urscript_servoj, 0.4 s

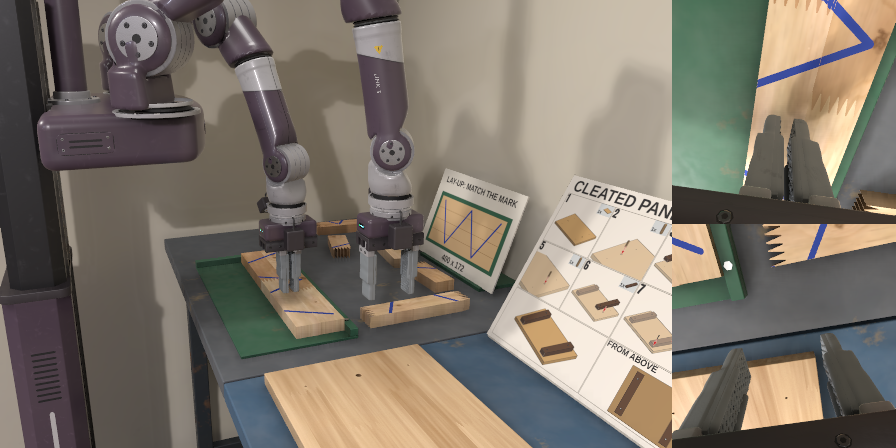R joints 27 50 28 94 0 9 63, 380 -354 100, 0 0 -100, 100 0 0, 58. L joints -59 53 49 56 1 23 -31, 273 -167 52, 0 0 -100, 100 0 0, 9. Torso joints 879. Base. Camera -40 -1182 477, 36 89 -28, 93 -37 0
servoj([0.4745, 0.8647, 0.4828, 1.6407, -0.0005, 0.1557, 1.0958]) # right
rq_move(97) # right
servoj([-1.0307, 0.9213, 0.8547, 0.9690, 0.0103, 0.3936, -0.5497]) # left
rq_move(231) # left
set_torso([0.879])
set_base([0.000, 0.000, 0.0000])

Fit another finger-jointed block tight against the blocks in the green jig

servoj([0.4744, 0.8656, 0.4827, 1.6398, -0.0004, 0.1560, 1.0961]) # right
servoj([-0.8378, 0.7363, 0.9278, 1.1213, 0.0110, 0.3546, -0.8006]) # left
rq_move(114) # left
set_base([0.000, 0.000, -0.0001])
